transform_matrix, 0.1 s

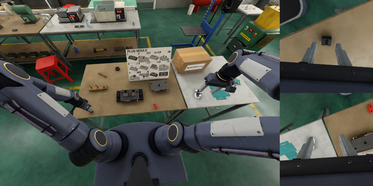R 290 -427 318, 0 0 -100, 27 96 0, 58. L 342 392 57, 0 0 -100, 45 89 0, 42. Base. Camera 38 -6 786, 50 -5 -86, -9 -100 0
right matrix: -0.963 0.269 -0.002 0.290 0.269 0.963 0.000 -0.427 0.002 0.000 -1.000 0.318; gripper: 0.058
left matrix: -0.893 0.449 -0.002 0.342 0.449 0.893 -0.002 0.392 0.001 -0.002 -1.000 0.057; gripper: 0.042
base: 0.000 0.000 0.000

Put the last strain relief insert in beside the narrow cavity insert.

left matrix: -0.889 0.457 -0.003 0.343 0.457 0.889 -0.002 0.392 0.002 -0.003 -1.000 0.040
